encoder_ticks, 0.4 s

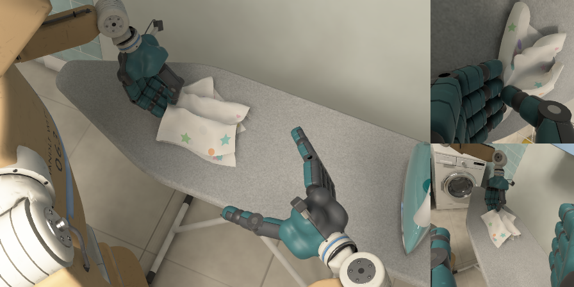R joints 20 31 90 104 -98 -4, 460 -151 1205, -14 93 -34, 90 26 34, 156, tips 0 -96 181, 43 93 184, 14 93 184, -14 93 184, -43 93 184. L joints -11 23 109 43 -74 137, 406 273 940, 36 -36 -86, 60 -62 51, 0, tips 0 11 178, 43 -10 183, 14 -10 183, -14 -10 183, -43 -10 183. Torso joints 740. Camera 113 -587 2240, 23 46 -86, 92 -38 5
2278,2405,3075,3236,931,2008,156,0,-96,181,43,93,184,14,93,184,-14,93,184,-43,93,184,1922,2310,3290,2543,1207,3606,0,0,11,178,43,-10,183,14,-10,183,-14,-10,183,-43,-10,183,740

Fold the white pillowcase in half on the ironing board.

2279,2405,3074,3236,930,2007,156,0,-96,181,43,93,184,14,93,184,-14,93,184,-43,93,184,1908,2328,3292,2554,1215,3604,0,0,7,176,43,-7,182,14,-7,182,-14,-7,182,-43,-7,182,740
